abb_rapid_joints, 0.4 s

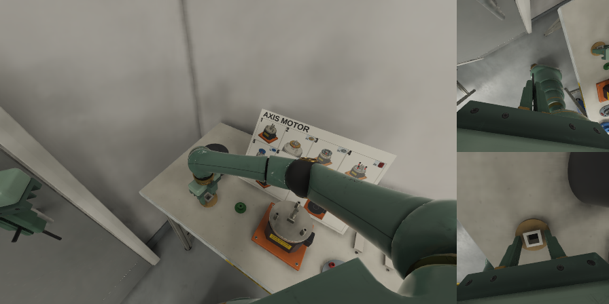R joints 57 11 -76 68 84 -99 53, 478 -58 21, -1 -1 -100, 53 -85 1, 46. L joints 123 65 -112 131 133 -103 95, 345 268 311, 1 0 -100, 0 -100 0, 4. Torso joints 411. Base. Camera 120 -25 629, 66 -21 -72, -31 -95 0
T_ROB_R: MoveAbsJ [56.8,11.1,-75.8,68.2,84.3,-99.1,53.3], vmax, fine, tool0;
T_ROB_R: g_MoveTo 46.0;
T_ROB_L: MoveAbsJ [122.7,64.6,-112.3,130.9,133.3,-102.6,95.4], vmax, fine, tool0;
T_ROB_L: g_MoveTo 4.4;
Set_torso [410.8];
Set_base [0.0,0.0,0.0];

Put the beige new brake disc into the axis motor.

T_ROB_R: MoveAbsJ [56.6,11.2,-75.8,68.3,84.1,-98.8,53.2], vmax, fine, tool0;
T_ROB_R: g_MoveTo 6.0;
T_ROB_L: g_MoveTo 0.0;
Set_base [0.1,0.2,0.0];
